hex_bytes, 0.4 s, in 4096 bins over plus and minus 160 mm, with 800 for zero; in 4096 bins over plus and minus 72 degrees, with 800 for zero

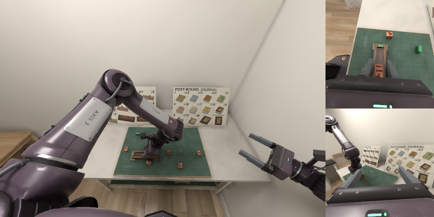R 347 400 238, -67 8 74, 75 5 66, 110. L -110 608 315, -58 81 1, 2 0 100, 40. Base. Camera 1475, 0 66 76, 100 0 0

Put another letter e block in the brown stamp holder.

80080080080080080000080B86F72C6807F5A18A36800800800
